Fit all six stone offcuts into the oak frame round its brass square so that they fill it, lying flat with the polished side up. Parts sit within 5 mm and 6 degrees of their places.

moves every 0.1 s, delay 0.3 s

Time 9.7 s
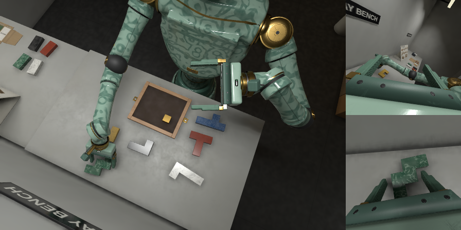C572 R426735266486583446403501525091e445689366 L517627313400507500499476597110e620676305

hold
R500500500500500500460
R500500500500500500460
R501499500500500500460
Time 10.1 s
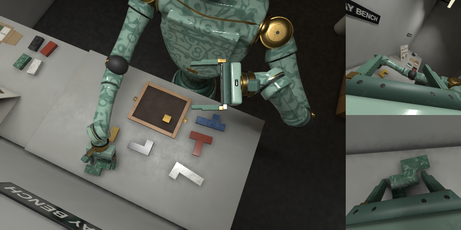C572 R425736265486583446403500525091e446689366 L517627313400507500499476597110e620676305

R501499500500500500490
R501493500500500500490
R500482501500500500490
R503468505
R510459512500502500500
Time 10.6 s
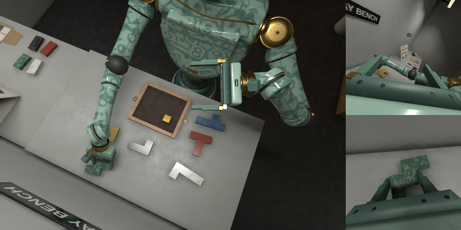C572 R425736265486583446403500525071e446689366 L517627313400507500499476597110e620676305

R519461522500503500500e489509516
R526471531500503500500
R532483537500502500500
R534492540500502500500
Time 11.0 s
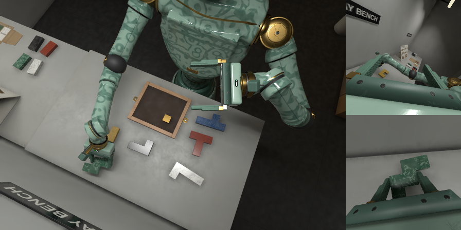C572 R428723268485583446404501527071e442691370 L517627313400507501499476597110e620676305

R535497542500503500500
R536498542500503500500
R535498541500503500500
R535499541500503500500
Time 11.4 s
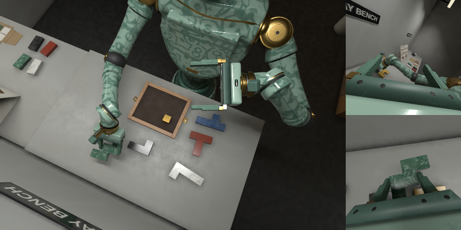C572 R441717284483583447405500531071e442701381 L517627313400507501499476597110e620676305

R535500542500503500500
R535499542500503500500
R535499541500503499500e521519518
R536501541501503500500e526519518
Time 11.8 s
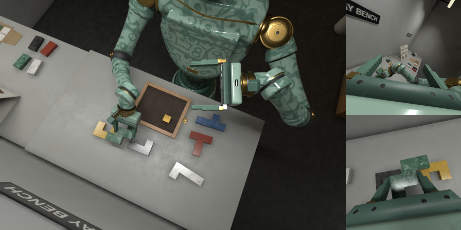C572 R455717301481583447406500535071e446710390 L517627313400507501499476597110e620676305

R533505539501503500500
R529510534500503500500
R522514525
R513517515
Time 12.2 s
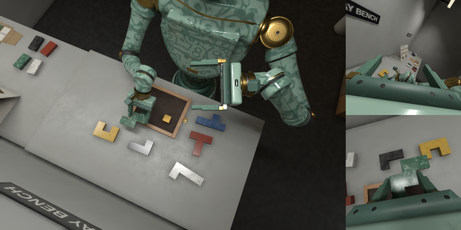C572 R470717319479583449408500539071e456718398 L517627313400507501499476597110e620676305

R505514507
hold
R501501501
hold
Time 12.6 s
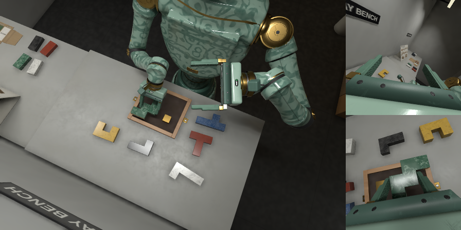C572 R477724327477583449409500541071e458720405 L517627313400507501499476597110e621676305

hold
R499504501500501500500
R499510501
R500511500
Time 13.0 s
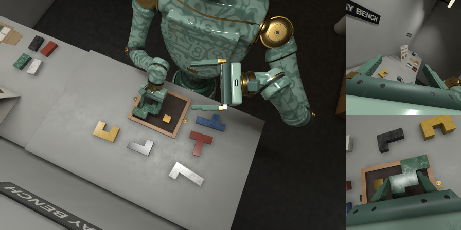C572 R477725328478583449409500541071e457720406 L517627313400507500499476597110e621676305

R500508500
R501506501e492498501
R500506501
R500506501
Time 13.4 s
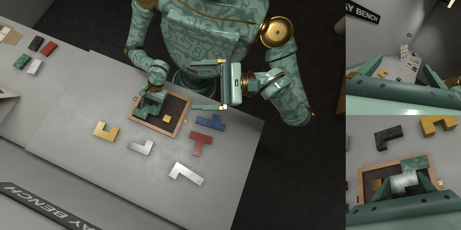C572 R477729327477583450409500542071e455720407 L517627313400507500499476597110e621676305

R500506500
R499506500
R498505500
R498503500
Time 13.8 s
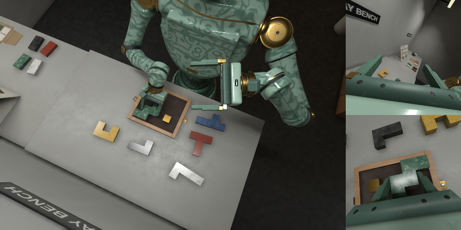C572 R477732327477583450409500541071e452719408 L517627313400507500499476597110e620676305

hold
hold
hold
R501501500500500500512
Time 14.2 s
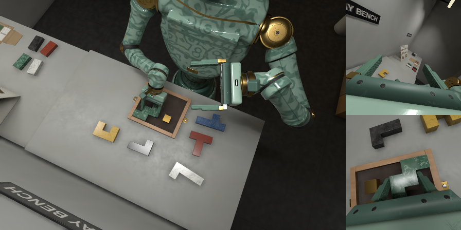C572 R476734327477583450409500542071e451718409 L517627313400507500499476597110e620676305

hold
hold
hold
hold
hold
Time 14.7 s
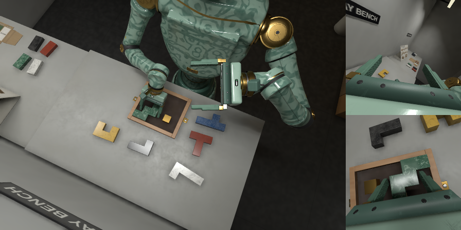C572 R476734327477583450409500542083e451719408 L517627313400507500499476597110e620676305

R500488500
R500476498
R500468488e518502478
R500466476500499499500e521498466
R500474464501499499500e516492458
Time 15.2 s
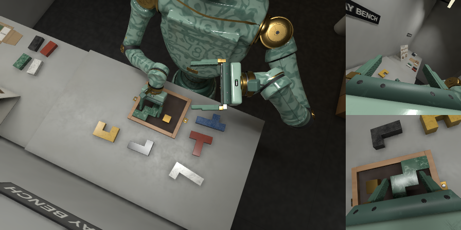C572 R476730327477583450409500541083e454719407 L517627313400507500499476597110e620676305

R501485456501498500500
R501494452
R502500451501499500500
R502507455501498500500
